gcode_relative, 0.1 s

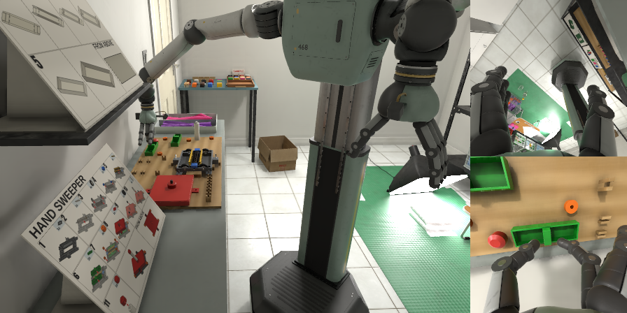R 318 -740 868, 8 9 -99, 69 71 12, 28, tips 0 -24 145, 23 102 129, 0 22 147, -23 101 131. L 455 358 1159, 0 0 -100, 0 -100 0, 126, tips 0 76 145, 23 -74 147, 0 -74 147, -23 -74 147. Base. Camera 1032 502 1400, -66 -63 -41, -69 72 0

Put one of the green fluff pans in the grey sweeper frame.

T1 G91 G1 X-0.1 Y0.2 Z-5.1 A0.0 B0.0 C0.0 S17.3
